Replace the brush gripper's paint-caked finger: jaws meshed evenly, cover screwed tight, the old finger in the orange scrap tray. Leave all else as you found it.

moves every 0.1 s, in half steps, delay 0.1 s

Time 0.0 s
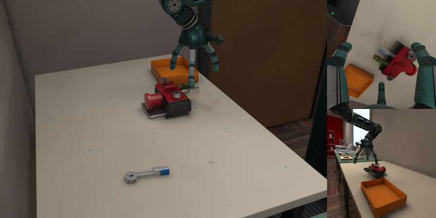C530 R520610490500600500407500464148t500416653i573542653m427542653e564528494

hold
R500494500e500494500
R500480500e500480500
R500466500e500466500
R500462500e500460500
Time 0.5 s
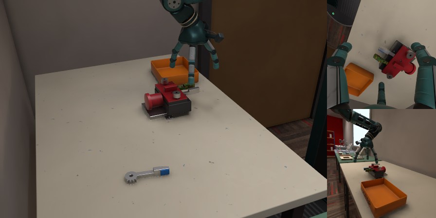C530 R520606490500600500407500464148t500416653i573542653m427542653e564524494

R502468499e500466500
R500482500e500480500
Re500494500
hold
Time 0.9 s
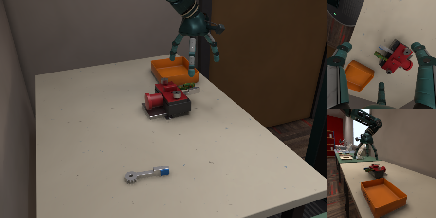C530 R520602490500600500407500464148t500416653i573542653m427542653e564520494

hold
hold
hold
B507500496
B521500490
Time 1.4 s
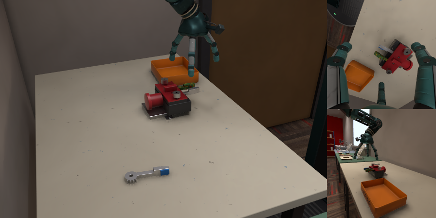C530 R520602490500600500407500464148t500416653i573542653m427542653e563520494

R497502499 B537499482
B547499477
R487508499 B549499476
B543499479
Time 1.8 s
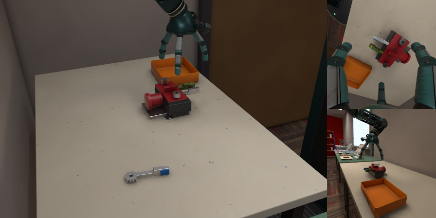C530 R504602492500600500405500469148t500416653i573542653m427542653e546520493

B529500485
R514492503 B513500494
hold
hold
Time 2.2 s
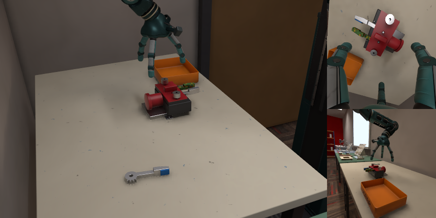C530 R492603494501600500404501473148t500416653i573542653m427542653e538520494

hold
hold
hold
hold
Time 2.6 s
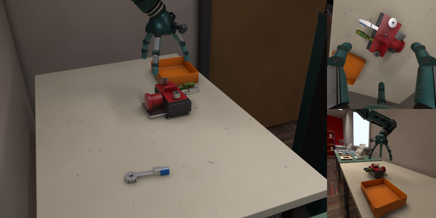C530 R494602494500600500404500473148t500416653i573542653m427542653e538520494

hold
hold
hold
hold
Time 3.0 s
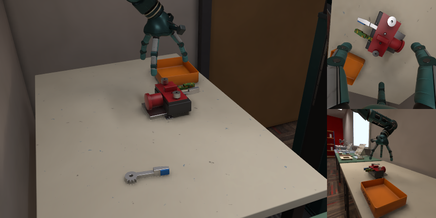C530 R494602494500600500404500473148t500416653i573542653m427542653e538520494

R496502500500502500500
R494504500501506504500
R491506504504516509500
R489508506506528515500
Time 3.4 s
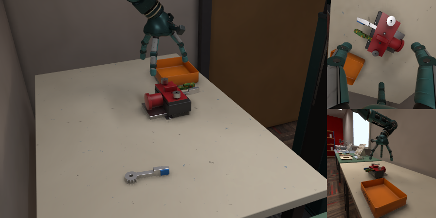C530 R493602494498600501403498476148t500416653i573542653m427542653e539522494

R484508508507540519500
R484510508508548521500
R485508510509556522500
R493506511507562523500
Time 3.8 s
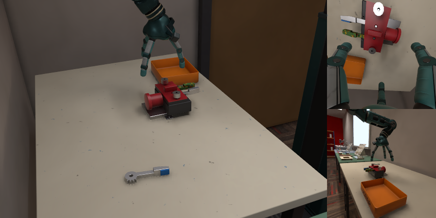C530 R489604496486599509401485506148t500416653i573542653m427542653e545529495

R502502510503564520500
R510498509500564517500
R518494508499562513500
R523494504497558510500
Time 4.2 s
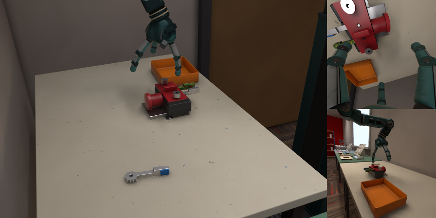C530 R490604498479596520417472549148t500416653i573542653m427542653e554537497

R524494502497550508500
R523494498496542506500
R520494497494530502500
R513496499496518501500
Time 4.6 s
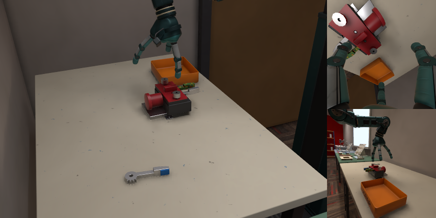C530 R495603498482595524441470575148t500416653i573542653m427542653e561543498

R504498500
hold
hold
R500504500499516498500t500504500i496498500m504498500
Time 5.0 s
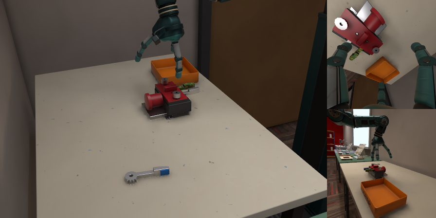C530 R496602498483596524445471578148t500416653i573542653m427542653e562543499

R500508500497534499500t500510500i492495500m508495500
R496514501496560500500t500512500i490494500m510494500
R496520501495580498500t500510500i491495500m509495500
R496522501493590498500t500507500i491495500m509495500
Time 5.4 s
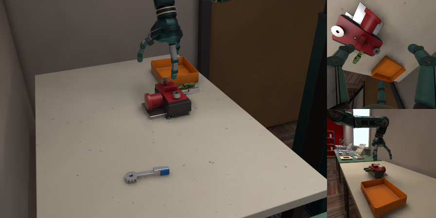C530 R496605499492596526473473592130t500427653i564537653m436537653e561543499

R496522501492594501500t500505500i491495500m509495500
R498522501493594503500t500505500i491495500m509495500
R499522503493594503500t500506500i491495500m509495500
R499522503495592504500t500507500i490494500m510494500
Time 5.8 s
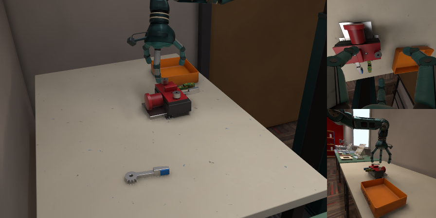C530 R496609499509597520538478590110t500434653i553531653m447531653e563544501

R498522501496588506500t500508500i490494500m510494500
R500522500496568506500t500508500i490494500m510494500
R500524500497546503500t500508500i490494500m510494500
R500526500499524503500t500508500i490494500m510494500
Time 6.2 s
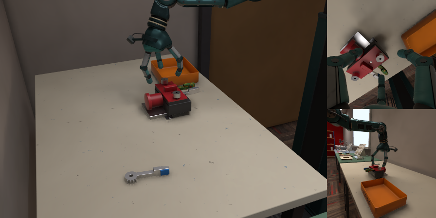C530 R495614499515598510581482556086t500444653i542524653m458524653e567546500

R500526500501508502500t500508500i489494500m511494500
R502522499t500510500i490494500m510494500
R500514500t500512500i495497500m505497500
Rt500512500i496498500m504498500
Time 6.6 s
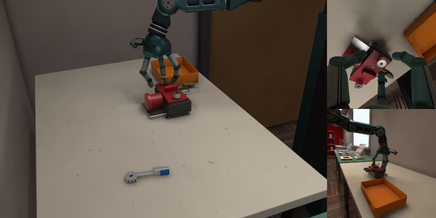C530 R495619499515598509585483550060t500454653i530517653m470517653e566546500

R500502500t500506499i498499499m502499499
Rt500512497i483490494m517490494
Rt500503500i499500500m501500500
Rt500505499i495497498m505497498
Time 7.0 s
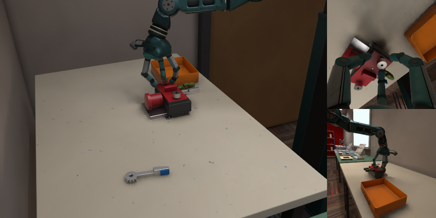C530 R495620499515599509585483550038t500467651i521512650m479512650e566546500

R502500499t500517494i482489490m519489490
R506500498500498500500t500535482i462478471m539478471
R504500499500494500500t500540474i457475458m544475457
R499498498500484500500t500527481i461477461m540477459
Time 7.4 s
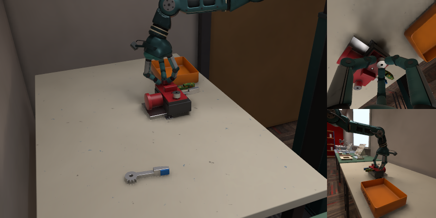C530 R496620499515599509584483551018t500483646i515508647m485509648e567546500

R499498498500448500500t500526482m540477460
R501498497500412500500t500525483
R501498497500396500500
R502498499500392500500
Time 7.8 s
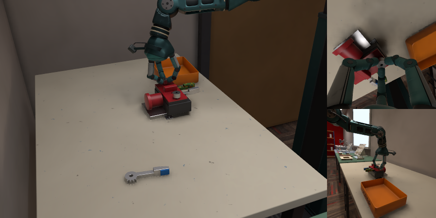C530 R496620499509598515554482582017t500484646i514508647m485509648e564544501

R502498499500390500500
R502498499499392498500
R503498501499392498500
R503498501500392500500
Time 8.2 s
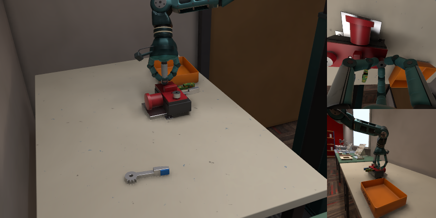C530 R496620498496598517479482596017t500484646i514508647m485509648e557539502

R503498501500392500500
R501498502500392500500
R501498502500392500500
R501498502500392500500
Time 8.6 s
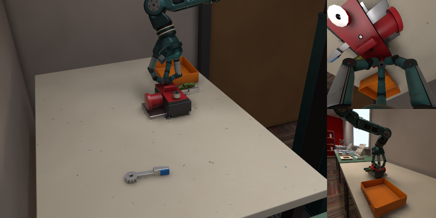C530 R496620498485598509416482552017t500484646i514508647m485509648e551535500

R500498504502392499500
R499498503502392499500
R499498503502392499500t500525484i460478461m540478460
R497498503500392500500i460478461m540478460
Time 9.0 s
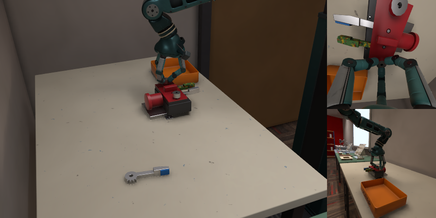C530 R496620499483598496404483477017t500484646i514508647m485509648e550534498

R497498503500392500500i460478460m540478460
R497498503501392502500i460478460m540479460
R496498501501392502500i460478460m540479460
R496498501501392502500i460478460m541479460
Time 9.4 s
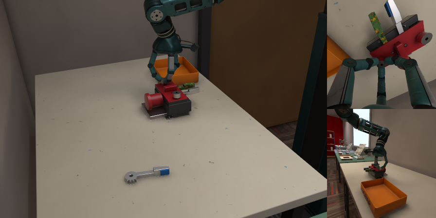C530 R497620499491598485450482416017t500484646i514508648m485509648e556539496

R496500500500392500500i460479460m541479460
R496500500500392500500i460479460m541479460
R496498500501392502500i460479459m541479459
R496498500499392503500i460479459m541479459
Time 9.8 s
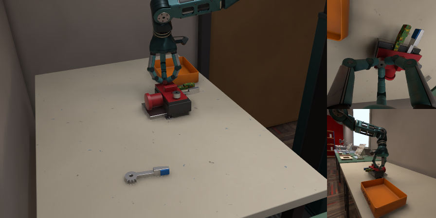C530 R496620499505598483525482405017t500484646i514508648m485509648e562543496

R497500497498392501500i460479459m541479459
R497500497501400502500i460479459m541479459
R497498499501436502500i460479459m541479459
Ri460479459m541479459
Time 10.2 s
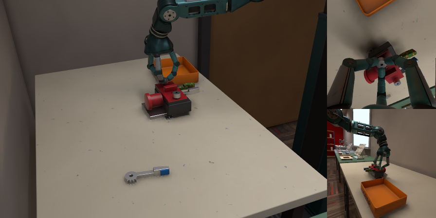C530 R496620499515599491583483446017t500484646i514508648m485509648e567546497

Ri460479459m541479459
Rt500524485i460479459m541479460
Rt500519489i466483471m534483472
Rt500507497i486493493m514493493
Rt500499500i500500501m500500501
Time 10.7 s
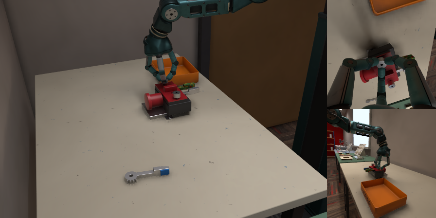C530 R496620499515599492585483450018t500484646i515508648m485509648e567546497

R499500498499506498500t500499500i501500500m499500500
R499500498499518498500t500498499i501500499m499500499
R502500499499554498500t500498500i500500499m499500499
R504500500500588500500t500498500i500500499m499501499
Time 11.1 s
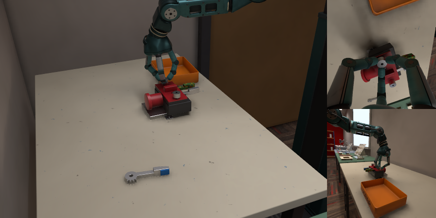C530 R496619499514598490580483442023t500482646i518510649m483510649e566545497

R504500500500606500500
R504500500500610500500
R503500501501610497500
R503500501501608497500
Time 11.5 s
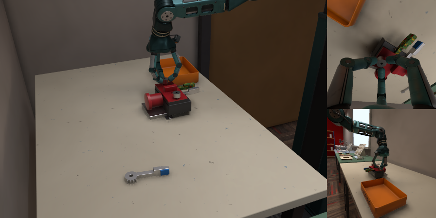C530 R496619499502598482518482403025t500480646i518510648m482511648e561542496

R503500501501608497500
R504500500500608500500
R502498499500608500500
R501500497499608498500
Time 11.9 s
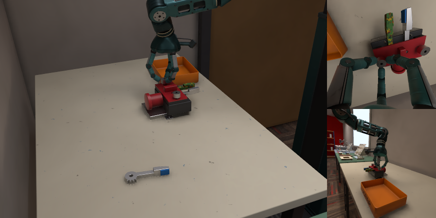C530 R496619499489598486444482419025t500480646i518510648m482511648e554538496

R501500497499608498500t500497502i504502502m496502502
R502500499500608500500t500496503
R500498500500608500500t500497502
R499498498499608498500t500496502i504502501m496502501
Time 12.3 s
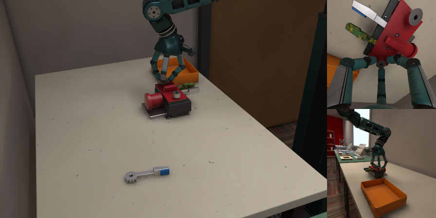C530 R496619498482598498403482484032t500477649i521512650m479512650e551534498

R499500498499608498500t500495503i505503502m496503502
R500500500500608500500t500494503i505503502m495503502
R500500500500608500500t500495502
R500500500498608501500i502501501
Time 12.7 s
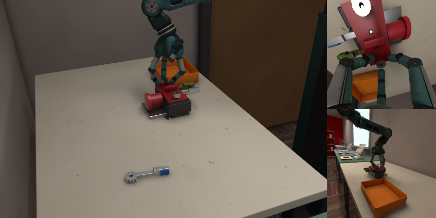C530 R496619498486598511420482558043t500471652i526515652m474515652e552536501

R497500499499608503500
R500500500500608500500
R498500501500608500500
R498500501500608500500
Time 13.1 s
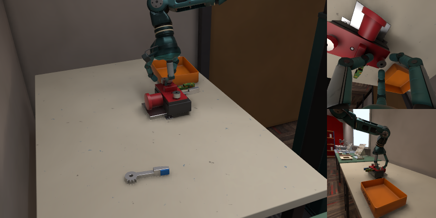C530 R496619498498598518486482597046t500469652i527515652m473515652e559541502

R498500501500608500500t500499500
R498500501501608502500
R501502502501608502500
R500504500501600502500
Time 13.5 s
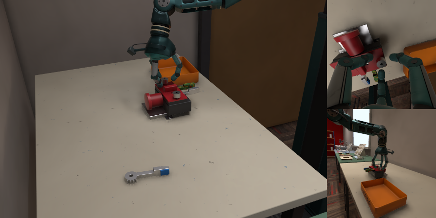C530 R496619499511598514560482578046t500468652i527515652m473516652e565545501

R499504498500562500500
R499502498500524500500
hold
Rt500500501
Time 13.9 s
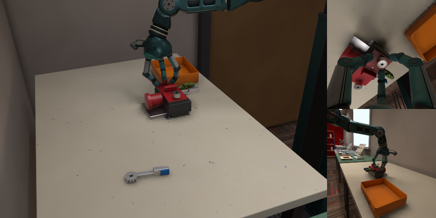C530 R496619498515598509585483550046t500469652i527515652m473516652e567546500

Rt500501501i498499500m502499500
Rt500507500i493496500m507496500
R503502501500498500500t500512500i490494500m510494500
R503502501500494500500t500512500i490494500m510494500
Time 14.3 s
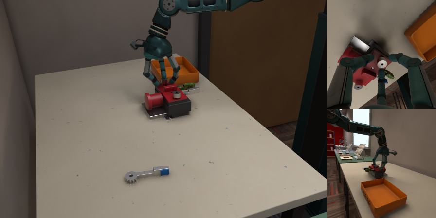C530 R496620498515598509585483550034t500475652i522513653m478513652e567546500

R500500500500482500500t500511496i485492493m514492494
R500500500500448500500t500526485i467481476m532482477
R502500499500414500500t500530480i463479469m535480470
R502498499500396500500t500529482i465480471m534480472
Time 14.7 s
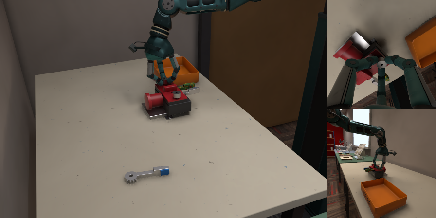C530 R496620499511598514562482577018t500482651i515509651m485508650e565545501

R502496499500392500500t500535476i459476461m540477462
R502496499500390500500t500536474i458475457m541476458
R502496499500390500500
R503496501499392498500m541476459
